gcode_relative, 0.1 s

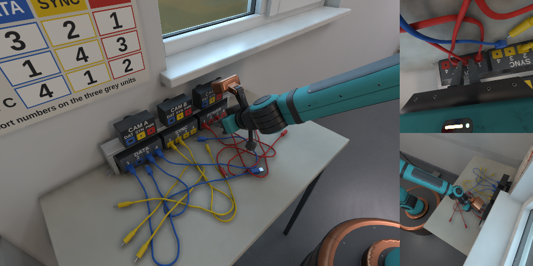R 647 388 40, 76 25 -60, -31 95 0, 12. Camera 131 655 506, 70 -26 -66, -37 -93 -3

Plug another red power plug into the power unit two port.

G91 G1 X1.9 Y0.5 Z-0.8 A0.0 B0.0 C0.0 S0.2
